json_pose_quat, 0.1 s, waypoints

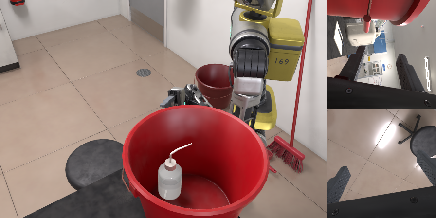R 349 -265 1337, 0 0 -100, 0 100 0, 110. L 302 249 1029, 32 92 22, 17 -28 94, 52. Camera 156 1048 1725, 14 -75 -64, -98 -19 1
{"right": {"position": [0.349, -0.265, 1.337], "rotation": [0.000, 0.000, -1.000, 0.000], "gripper": 0.110}, "left": {"position": [0.302, 0.249, 1.029], "rotation": [0.029, 0.184, 0.598, 0.780], "gripper": 0.052}}

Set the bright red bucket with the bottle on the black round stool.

{"left": {"position": [0.290, 0.294, 1.012], "rotation": [-0.006, 0.154, 0.617, 0.772]}}
